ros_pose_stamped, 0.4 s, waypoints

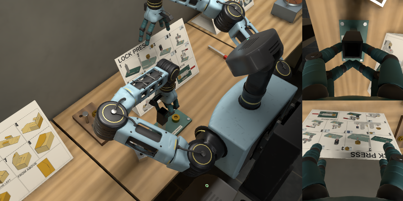R 563 -120 336, 0 0 -100, 0 100 0, 112, tips 19 -66 131, 19 66 131, -19 66 131, -19 -66 131. L 343 53 167, -2 1 -100, 100 1 -2, 27, tips 18 21 130, 19 -22 131, -19 -5 125, -19 6 125. Base. Camera -129 648 1156, 43 -46 -78, -73 -68 0
right_pose: {position: {x: 0.5627, y: -0.1196, z: 0.3358}, orientation: {x: 0.000, y: -1.000, z: 0.001, w: 0.000}}
right_gripper: {position: 0.1117}
right_thumb: {thumb_x: 0.0186, thumb_y: -0.0659, thumb_z: 0.1311}
right_index: {index_x: 0.0186, index_y: 0.0657, index_z: 0.1312}
right_middle: {middle_x: -0.0186, middle_y: 0.0657, middle_z: 0.1312}
right_ring: {ring_x: -0.0186, ring_y: -0.0657, ring_z: 0.1312}
left_pose: {position: {x: 0.3429, y: 0.0527, z: 0.1667}, orientation: {x: -0.704, y: -0.710, z: 0.004, w: 0.013}}
left_gripper: {position: 0.0274}
left_thumb: {thumb_x: 0.0180, thumb_y: 0.0213, thumb_z: 0.1301}
left_index: {index_x: 0.0186, index_y: -0.0223, index_z: 0.1310}
left_middle: {middle_x: -0.0186, middle_y: -0.0051, middle_z: 0.1253}
left_ring: {ring_x: -0.0186, ring_y: 0.0058, ring_z: 0.1252}
base: {forward: 0.0000, left: 0.0000, turn_left: 0.000}

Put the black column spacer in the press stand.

left_pose: {position: {x: 0.3430, y: 0.0536, z: 0.1322}, orientation: {x: -0.704, y: -0.710, z: 0.004, w: 0.013}}
left_gripper: {position: 0.0125}
left_thumb: {thumb_x: 0.0181, thumb_y: 0.0002, thumb_z: 0.1222}
left_index: {index_x: 0.0186, index_y: 0.0108, index_z: 0.1149}
left_middle: {middle_x: -0.0186, middle_y: 0.0082, middle_z: 0.1180}
left_ring: {ring_x: -0.0186, ring_y: -0.0074, ring_z: 0.1179}
base: {forward: 0.0002, left: -0.0001, turn_left: 0.000}
